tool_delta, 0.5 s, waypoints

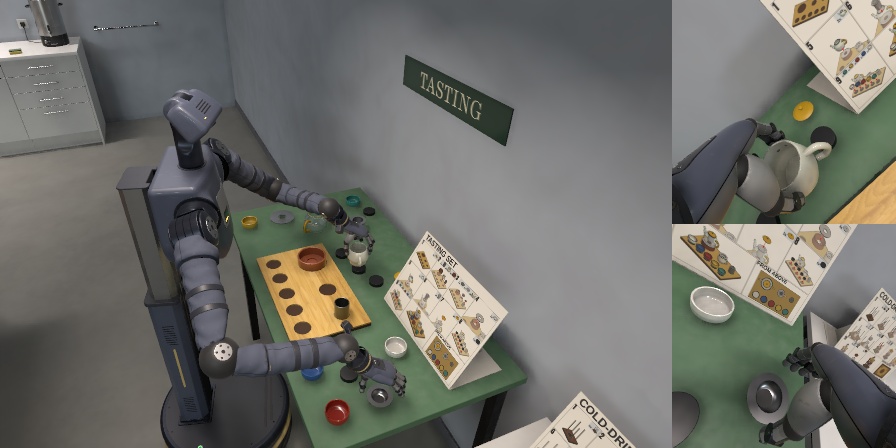R 124 1126 833, 0 100 0, 99 0 12, 86, tips 15 -4 124, 21 97 126, 4 97 125, -12 98 122, -28 98 106. L 81 1069 1387, 0 100 0, -98 0 -18, 65, tips 15 -8 124, 24 -88 126, 6 -88 125, -10 -43 56, -22 -42 51. Base. Camera 1186, 0 56 83, 100 0 0

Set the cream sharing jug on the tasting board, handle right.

R500500500500500500499t500500500i500500499m500500500r500500500l500500500 L564599509499499475485t501476497i498512499m500512498r500500500l500500500 B500500500
